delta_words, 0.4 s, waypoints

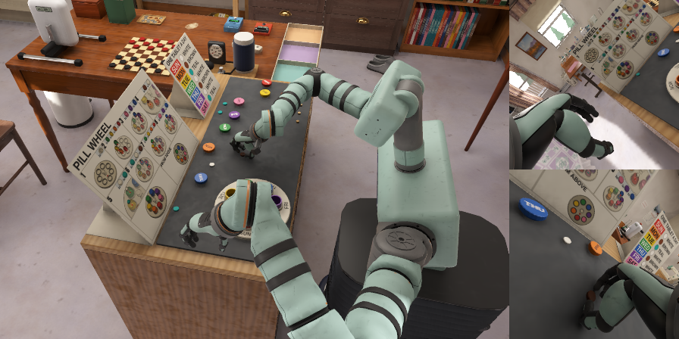R -30 876 920, -1 100 2, -80 -2 60, 11, tips 14 22 90, 14 57 91, 5 36 62. L -89 671 445, 1 100 0, 96 0 -29, 45, tips 13 -11 105, 18 -69 106, 3 -68 105. Camera 881, 1 72 70, 100 -1 0

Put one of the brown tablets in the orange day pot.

R down 2 near 1 tipright 1 close 7t500505500i500494501m500500500 L down 1 open 1t500501500i500500500m500500501
